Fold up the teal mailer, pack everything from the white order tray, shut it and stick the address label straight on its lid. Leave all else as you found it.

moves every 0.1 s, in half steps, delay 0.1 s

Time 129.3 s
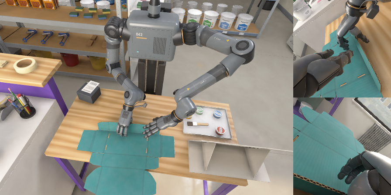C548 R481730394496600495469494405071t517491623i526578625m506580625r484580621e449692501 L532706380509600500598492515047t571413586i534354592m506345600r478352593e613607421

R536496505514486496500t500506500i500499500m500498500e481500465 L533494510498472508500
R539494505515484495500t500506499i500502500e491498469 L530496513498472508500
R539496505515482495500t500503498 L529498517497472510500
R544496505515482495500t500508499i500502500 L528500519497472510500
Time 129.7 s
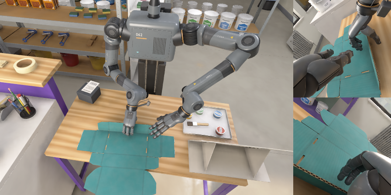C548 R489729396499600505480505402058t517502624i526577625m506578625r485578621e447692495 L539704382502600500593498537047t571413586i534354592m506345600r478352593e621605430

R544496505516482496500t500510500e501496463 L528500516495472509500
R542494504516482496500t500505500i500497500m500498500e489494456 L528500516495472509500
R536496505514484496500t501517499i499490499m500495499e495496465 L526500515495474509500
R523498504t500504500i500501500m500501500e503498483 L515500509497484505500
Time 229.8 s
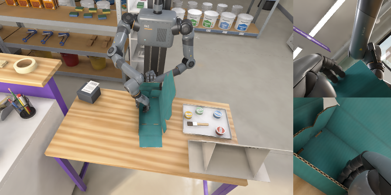C548 R499733444478597501597522498027t517525623i526569624m506569624r486567621e452680521 L514717479501517401500599517070t517497623i528410624m506410624r484410621e599720556

Rt500501500i500499500 L500490477528500500500
Rr500498500 L500492477528500500500
Rt500499500i500501500 L501494479526500499500
L502496489516502500500
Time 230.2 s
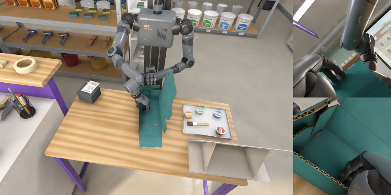C548 R499733444477597501597523498025t517526623i525567624m506568624r486564621e452680521 L514715474501538408500592538070t517497623i528410624m506410624r484410621e598721560

Rt500499500i500502500 L502500497
Ri500501501r500499500
hold
L499500497
R499508502500500493500 L500500496505500499500m500500501
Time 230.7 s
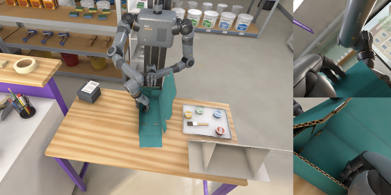C548 R499733444477597501597523498026t517524623i525566624m506568624r486563621e452680521 L514715474500542409500591542070t517497623i528410624m506410624r484410621e598721561

R500510500501500487500 L501500491510500499500
R499508502501500491500 L499500486516500500500
Ri500504501 L500500481522500502500
L502500480523500500500
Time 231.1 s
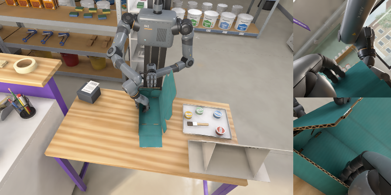C548 R499733444484599500599516498025t517524623i525564624m506568624r486563621e451681522 L514716472500549413500587549070t517497623i528410624m506410625r484410621e597721562

L503502483523500500500
L500502484523500500500m500500499
L500502484523500500500e478502498
L499504486525500501500e486500485
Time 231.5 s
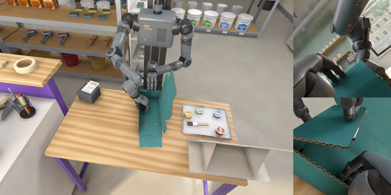C548 R499733444484599500599516498025t517524623i525564624m506568624r486563621e451682522 L514716468500564423500577564070t517497623i528410624m506410625r484410621e592722564

L499504486525500501500e491496472
L500506488524500498500e495494465
L500510488524500498500t500499500e497494466
L500516488522500499500e493498477
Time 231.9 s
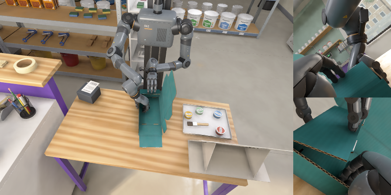C548 R499733444484599500599516498025t517524623i525564624m506568624r486563621e451681522 L514718467500577436501564577071t517498623i528410624m506410624r484410621e590722559

L501518491516500500500t500498500e489500491
L500514496509498501500t500497501
Lm500500501
hold
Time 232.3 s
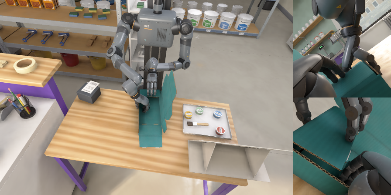C548 R499733444484599500599516498025t517524623i525564624m506568624r486563621e451681522 L514721466500584446500554584071t517498623i528410624m506409624r484410621e588721556

hold
L500508493513500501500t501500500i500504500r500503500e500496481
L499512490526500499500t500494500i500505500m500502499r501506500e496490463
L500510493529500498500e495488458
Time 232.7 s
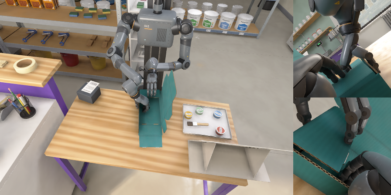C548 R499733444484599500599516498025t517524623i525565624m506568624r486563621e451682522 L514722465500588452500548588070t517497624i527412624m506409625r484411621e588721554

L500508496528500500500t500493500m500503499r500504500e497490461
L499504497518500501500t500493500i500504500m500503500r500503500e498494476
L499502497i500505500r500503500
Lt500494500i500505500m500503500r500503500
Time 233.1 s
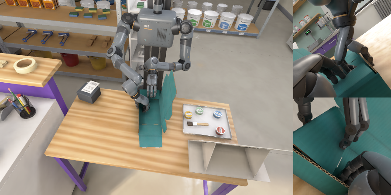C548 R499733444484599500599516498025t517524623i525564624m506568624r486563621e451682522 L514723465500594467500533594063t516493624i527414624m506413624r484417621e587719547

Lt501494500r500503500
L501502498503500499500t501493500i500504500m500503500
L501506498512500500500r500502500e500494484
L500510496523500500500t500493500i500504500r500502500e498488468
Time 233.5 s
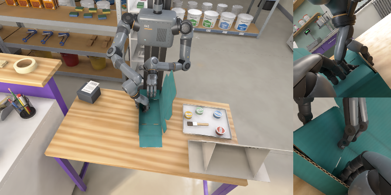C548 R499733444484599500599516498025t517524623i525565624m506568624r486563621e451682522 L514724466500595469500531595059t517492624i527417624m506415624r484420621e587719547

L500510496529500498500t500493500i500504500m500502500r500502500e491488469
L500510496528500500500t500493500i500504500m500502500r500502500e488488472
L501508498519500500500i500504500m500503500r500503500e495492481
Lt500494499i500504500m500503500r500503500
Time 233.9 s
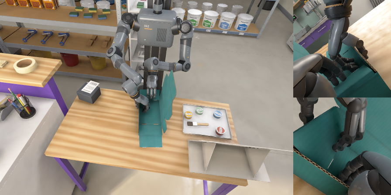C548 R499733444484599500599516498025t517524623i525565624m506568624r486563621e451681522 L514725466500599487500513599053t516488624i527420624m506417624r485422621e586716540

Lt500494499m500503500r500503500
Lt500494499i500504500r500503500
Li500504500m500502500
Lt500494500m500502500r500501500
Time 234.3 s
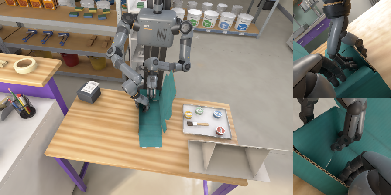C548 R499733444484599500599516498025t517524623i525565624m506568624r486563621e451681522 L514726466501599489500511599049t516487623i526422624m506420624r485425621e585716539

L501502498502500501500t500492500i500504500r500501500
L501506498512500500500t500491500e502492485
L500510500519500500500t500489499i500505500m500503500e503486472
L500512500523500500500i500506499m500504500r500502500e495490476
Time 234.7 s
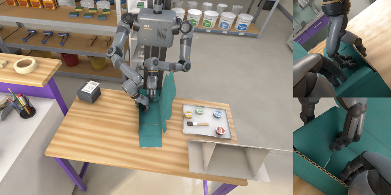C548 R499733444484599500599516498025t517524623i525565624m506568624r486563621e451681522 L514726466501600494500506600047t516485624i526423625m506421624r485425621e586715538

L500514500523500500500t500493499i500505499m500503500
Lt500494500i500504500
L501516503509502501500t501494500
hold
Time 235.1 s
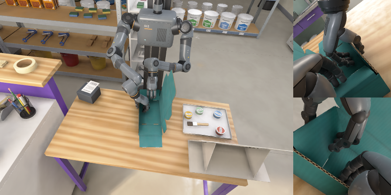C548 R499733444484599500599516498025t517524623i525565624m506568624r486563621e451682522 L514726466501600503500497600046t516485624i526423625m506421624r485426621e584713534

hold
L499510502491498499500m500502500r500501500
L499504502478498498500t500497500i500501500m500500501r500498500
L500498500472500500500t500503500i500495500m500496501r499493500
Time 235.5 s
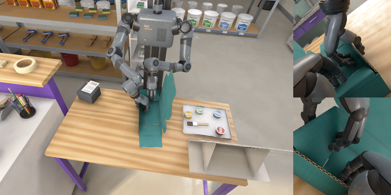C548 R499733444484599500599516498025t517524623i525565624m506568624r486563621e451682522 L514726466501600497500503600046t516485624i526424625m506422624r485426621e585714535

L501492498469500501500t500506500i501492500m500493501r499489500
L499490497467500501500t500506500i501492500m500494500
L498490499469500501500i501494500
L498494499481502500500t501502499m500498499
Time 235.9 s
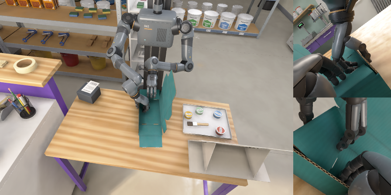C548 R499733444484599500599516498025t517524623i525565624m506568624r486563621e451682522 L514724465501597474500526597061t516492624i527415625m506415625r484416621e591715538

L498498499493502500500i500500499
Lt501497500i500502500m500501500r500504500
Lt500492500i500504500m500503500r500505500
R498504499t500500501
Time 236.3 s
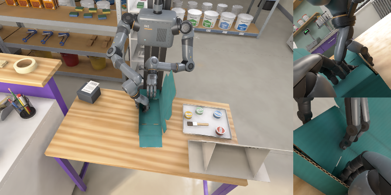C548 R499733444484599500599516498025t517524623i525565624m506568624r486563621e451682522 L514723465501595468501532595063t517494623i527415625m506414624r484417621e592715538

R498496499501500498500t500494501i501510501m500506501r499507501 Lt500492500i500503500m500504500r500503500
R499484497500500496500t500485501i502520502m500517502r498520502 Lt500494500r500503500
R498474496500500496500t500479500i502523500m500521501r498525501 Lt500496500i500502500m500503500r500503500
R498470496500500496500i502518500m500517500 L500500500t500498500r500503500
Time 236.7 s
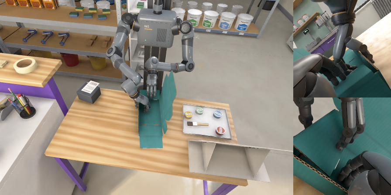C548 R499731443486599501599514498047t517515624i526579626m506578626r485575622e450681522 L514723465500595469501531595055t517489623i527417625m506417624r485421621e592715538

R500460493499500490500t500490499i501509499m500511499r499512499 Lt500499500
R502448489499498486500m500505499r499507499
R500434484501496479500
R501422482501496475500 Lt500499500
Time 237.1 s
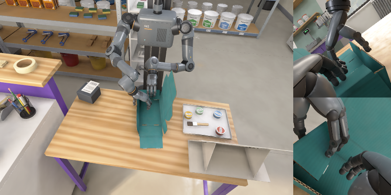C548 R500721441495600500600505499074t517502624i528592625m506592625r483592621e449679521 L514723465500595468501532595055t517489623i527418625m506418624r485423621e592715538

R506414482499496474500e499466486
R511414486499496474500e501466487
R523414493500498477500
R537414501501500482500
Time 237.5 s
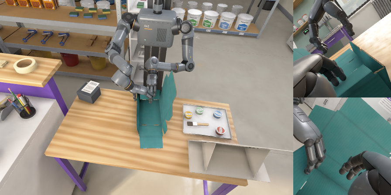C548 R502702438515599500599485502074t517501623i528592625m506592625r483593621e449672518 L514723465500595469501531595055t517490623i527418625m506418624r485423621e592715538

R544412500501500482500
R545414499501500482500
R547418500500500484500 Lt500499500
R550422502500500484500
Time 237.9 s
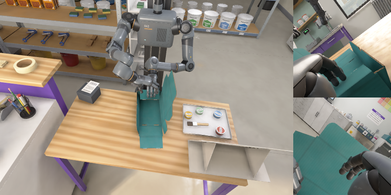C548 R512683438528596501596472502074t517501623i528592625m506592625r483593621e452667515 L514723465500595469501531595055t517490623i527418625m506418624r485423621e593715538

R556430503499500486500
R565442504500500488500
R567452505501500491500
R567462505500500493500
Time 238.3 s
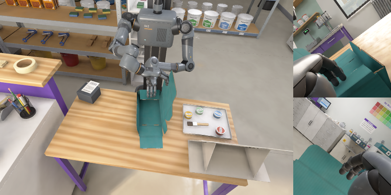C548 R525669439537593501593463502074t517501623i528592625m506592625r483593621e458663513 L514723465500595469501531595055t516490623i527418625m506418624r485423621e592715538

R565484504e526490495
R562508502e525496496
R544526500e522506499
R526536499501502503500
